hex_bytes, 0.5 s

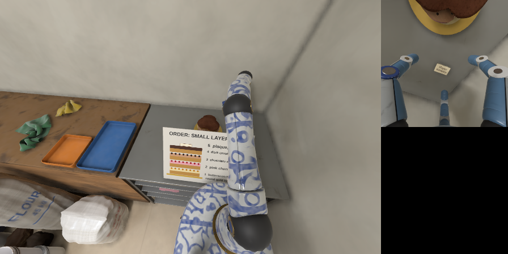R 276 623 637, 0 100 4, 9 -4 100, 107, tips 0 -64 147, 51 30 146, -53 31 146. Base. Camera 753, 0 77 63, 100 0 0

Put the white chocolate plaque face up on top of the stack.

5768EBA647B78056E970F8008A480179D7C98008757B6801800800800
